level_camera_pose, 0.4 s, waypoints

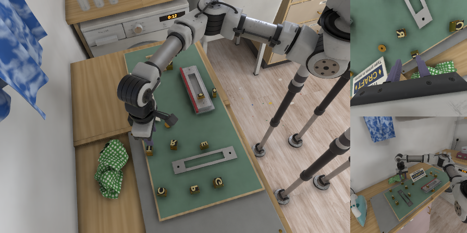R -129 656 350, 1 100 0, -12 0 -99, 38. Base. Camera 1624, -7 84 53, 100 8 0
R468664337501600500488500401038 B500500500

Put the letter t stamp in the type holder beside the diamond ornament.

R464674332500600500497500400038 B499500500
